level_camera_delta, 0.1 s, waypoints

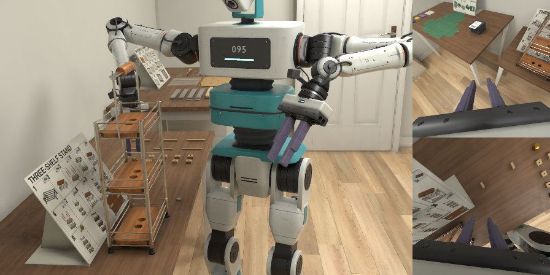R -281 541 1550, 0 100 1, 73 -1 68, 36. L 162 408 1066, -52 77 -38, -60 0 80, 32. Base. Camera 729, -1 31 95, 100 4 0

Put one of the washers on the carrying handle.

R541549489500467500500 L499500500 B500500500
